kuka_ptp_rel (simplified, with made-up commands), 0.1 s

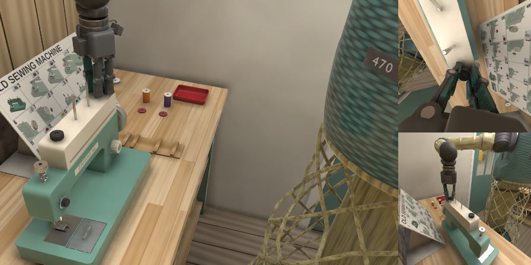R joints 116 95 48 127 79 78 -162, 473 -510 270, 0 1 -100, 27 -96 -1, 22. Torso joints 847. Base. Camera 634 266 694, -41 -70 -58, -89 45 9

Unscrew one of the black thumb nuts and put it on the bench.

PTP_REL {A1 -0.13, A2 -0.34, A3 -0.21, A4 -0.31, A5 0.28, A6 -0.12, A7 -0.11}
GRIP(36.0)
